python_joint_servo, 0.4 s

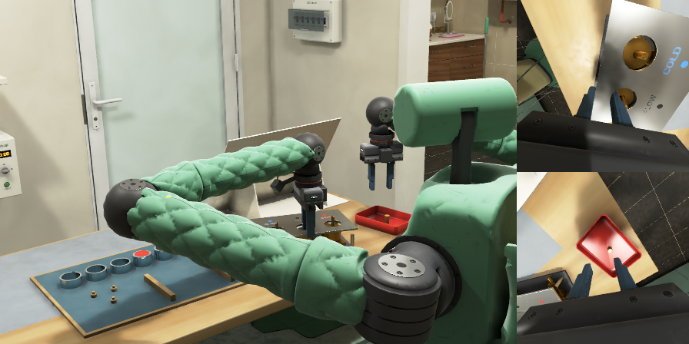R joints 116 97 -95 133 -78 107 84, 450 -520 122, 0 0 -100, -71 -71 0, 40. L joints 99 9 -86 116 100 -91 153, 498 -200 84, -1 0 -100, 72 -70 -1, 27. Torso joints 506. Camera -335 1214 737, 55 -79 -29, -83 -56 -3
right.servo_j([2.022, 1.686, -1.657, 2.329, -1.361, 1.864, 1.461])
right.gripper.move(0.040)
left.servo_j([1.722, 0.160, -1.498, 2.021, 1.748, -1.591, 2.665])
left.gripper.move(0.027)
torso.move(0.506)

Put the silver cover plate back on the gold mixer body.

left.servo_j([1.724, 0.161, -1.495, 2.021, 1.749, -1.591, 2.665])
left.gripper.move(0.042)
